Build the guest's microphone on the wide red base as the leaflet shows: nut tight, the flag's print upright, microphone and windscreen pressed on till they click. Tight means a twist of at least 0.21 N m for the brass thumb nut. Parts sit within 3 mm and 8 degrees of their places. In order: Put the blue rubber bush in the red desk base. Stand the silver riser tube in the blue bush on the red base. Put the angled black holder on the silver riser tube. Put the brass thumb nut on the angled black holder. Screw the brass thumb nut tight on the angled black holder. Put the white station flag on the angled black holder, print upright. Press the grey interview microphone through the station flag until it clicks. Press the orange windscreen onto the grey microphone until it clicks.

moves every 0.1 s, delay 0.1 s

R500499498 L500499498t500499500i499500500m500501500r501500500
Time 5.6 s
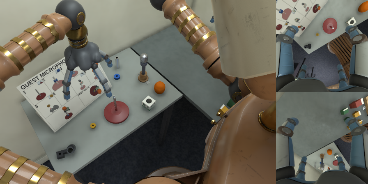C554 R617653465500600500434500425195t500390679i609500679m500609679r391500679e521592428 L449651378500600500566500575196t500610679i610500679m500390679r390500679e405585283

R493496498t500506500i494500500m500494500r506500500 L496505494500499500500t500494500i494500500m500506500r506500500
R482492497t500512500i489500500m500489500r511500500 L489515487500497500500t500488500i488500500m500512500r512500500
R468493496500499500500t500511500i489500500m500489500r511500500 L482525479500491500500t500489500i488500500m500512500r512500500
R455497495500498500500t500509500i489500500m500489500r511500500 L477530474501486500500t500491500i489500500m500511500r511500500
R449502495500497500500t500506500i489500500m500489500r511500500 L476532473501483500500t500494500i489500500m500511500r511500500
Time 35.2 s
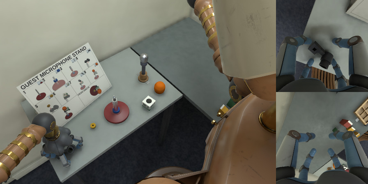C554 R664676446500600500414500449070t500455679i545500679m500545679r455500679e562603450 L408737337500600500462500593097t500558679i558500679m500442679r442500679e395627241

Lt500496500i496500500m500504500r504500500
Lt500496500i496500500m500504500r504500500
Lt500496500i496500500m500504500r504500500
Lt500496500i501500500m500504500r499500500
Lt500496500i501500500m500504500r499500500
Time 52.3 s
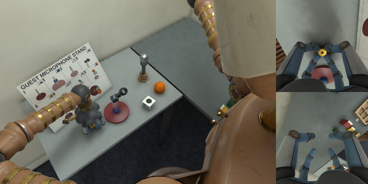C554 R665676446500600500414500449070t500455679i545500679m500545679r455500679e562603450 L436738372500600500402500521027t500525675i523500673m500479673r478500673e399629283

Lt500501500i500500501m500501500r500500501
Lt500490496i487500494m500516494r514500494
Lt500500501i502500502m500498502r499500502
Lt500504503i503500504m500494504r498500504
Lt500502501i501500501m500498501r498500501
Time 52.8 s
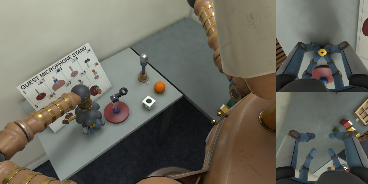C554 R665676446500600500414500449070t500455679i545500679m500545679r455500679e562603450 L437738372500600500402500521030t500526677i525500676m500477676r476500677e399629283

Lt500493497i489500495m500511495r511500495
Lt500487494i482500491m500519491r517500491
Lt500498501i503500502m500500502r497500502
Lt500501501i501500501m500497502r499500501
Lt500497498i493501497m500505497r507499497
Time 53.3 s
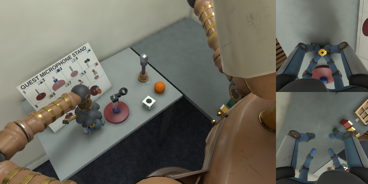C554 R665676446500600500414500449070t500455679i545500679m500545679r455500679e562603450 L436738372500600500402500521027t500525678i524499677m500479677r477500677e399629283

Lt500491494i485501492m500514491r515500492
Lt500491495m500513493
Li488500494m500511494
L500491499
L501478499i488501494
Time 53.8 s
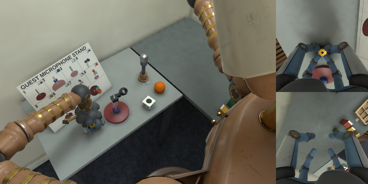C554 R664676446500600500414500449070t500455679i545500679m500545679r455500679e562603450 L437737372500600500402500521024t500524676i522499676m500481675r479501676e399628282

L503465500500499500500m501510495
L505455503500498500500
L510451506500497500500
L515451510500497500500
L520454514500498499500
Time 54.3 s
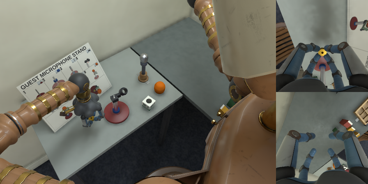C554 R665676446500600500414500449070t500455679i545500679m500545679r455500679e562603450 L440716374499600501401499517024t500524676i522499676m500480675r479501676e399614283

L523458517499498499500
L527462520499497500500e511486528
L531465523500497500500
L533470524500497500500
L534474524
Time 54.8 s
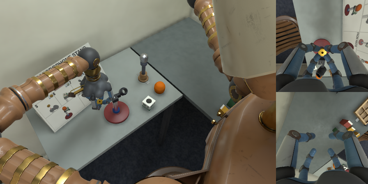C554 R665676446500600500414500449070t500455679i545500679m500545679r455500679e562603450 L455694386500600500401500512024t500524676i522499676m500481675r479501676e406605298

L529484520500498499500
L519499513
L509506505
L502503500501500500500
hold
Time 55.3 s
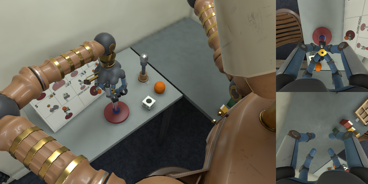C554 R664676446500600500414500449070t500455679i545500679m500545679r455500679e561603450 L466691394500600499400500509024t500524676i522499676m500481675r479500676e411604307

hold
L501499499t500492496i488502494m501509495
hold
hold
hold
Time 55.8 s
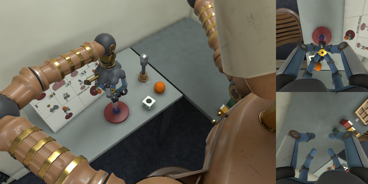C554 R665676446500600500414500449070t500455679i545500679m500545679r455500679e562603450 L466691394500600500400500509024t500524676i522500676m500480675r479500676e411604307

L501507498
L503514499500499500500
L503513499
L502509499
L501507498
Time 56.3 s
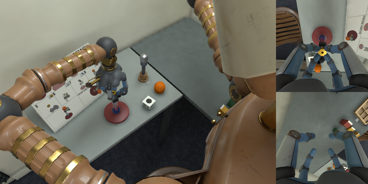C554 R664676446500600500414500449070t500455679i545500679m500545679r455500679e562603450 L467696394500600500400500508024t500524676i522500676m500480675r479500676e411607308

L500506498
L500506498i488502494m500508496
L500506499500501501500
L500503499500505501500
L500500498501509500500
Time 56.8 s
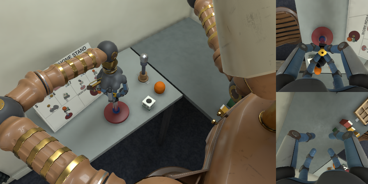C554 R665676446500600500414500449070t500455679i545500679m500545679r455500679e562603450 L467700394499600499401499512024t500524676i522499676m500480676r479500676e411608309

L500499498501514500500
L500499498500517500500
L500499499500517500500
L500499499500517500500
L500499498500516500500
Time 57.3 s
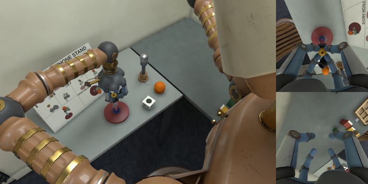C554 R665676446500600500414500449070t500455679i545500679m500545679r455500679e562603450 L467700394499600500408500538024t500524676i522499676m500480676r479500676e411609308

L500499498500513500500
L500499499500508500500
hold
hold
Lt500493497i491502496m501506497r509499495
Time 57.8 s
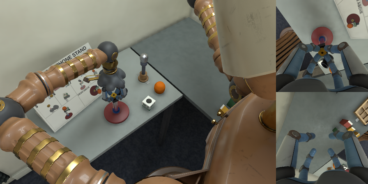C554 R665676446500600500414500449070t500455679i545500679m500545679r455500679e562603450 L467700394500600500415500553024t500524676i522499676m500480676r479500676e411609308

L500497499t500498499i497501499m500502499r503500499
L499493499t500499500i499500500m500501500r501500500
L499489499t500499500m500501500r501500500
L499487499i499500499
L499489498i499500499
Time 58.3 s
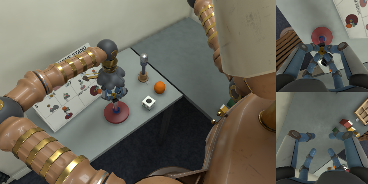C554 R665676446500600500414500449070t500455679i545500679m500545679r455500679e562603450 L467696394499600500415500553024t500523676i522499676m500480676r479500676e411607308

L500494498t500502501i502500501m500496501r496500501
Lt500503502i504500502m500494502r495500502
Lt500504502i505500502m500494502r494500502
Lm500496501
Lt500499501i500500501m500501501r501500501
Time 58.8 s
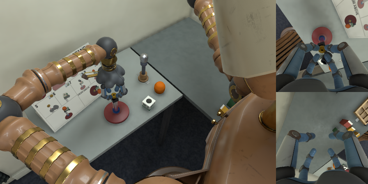C554 R664676446500600500414500449070t500455679i545500679m500545679r455500679e562603450 L467695394500600500415500553033t500526678i526500678m500474678r474500678e411606308

Lt500492501i493500501m500507501r508500501
L500500499t500498499i498500499m500502499r503500499
Lt500490495i485501493m500515493r515500492
L500500499500497500500t500496500i497501500m500504500r504500500
L500500498500480500500t500498501m500501502r501500502
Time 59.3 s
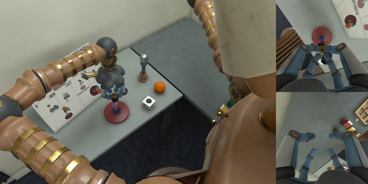C554 R665676446500600500414500449070t500455679i545500679m500545679r455500679e562603450 L467695394500600500414500551013t500517676i516500675m500485675r485500675e411607308

L500499498501462500500t500500503i502500504m500498504r498500504
L500501498501466500500t500499499i499500499m500502499r502500499
L500505498500484500500t500489494i485500491m500515491r515500491
L500505499500507500500t500499500i498500500m500501500r501500500e500510503
L499503498500530500500t500498499i497500499m499506497r506499497
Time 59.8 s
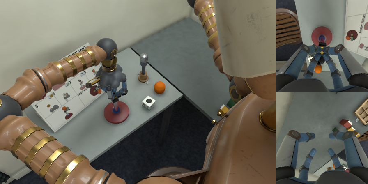C554 R665676446500600500414500449070t500455679i545500679m500545679r455500679e562603450 L467696394500600500403500523009t500513676i513500676m501484678r485501677e411607308

L498503497499543500500t500501501
L499502498500547500500t500499500i497500499m500507497r507499497
L499502498500547501500t500499500i497500498m500509496r508499496
L499502498500547501500t500498499i496500498m500510495r509499495
L498502498500547500500
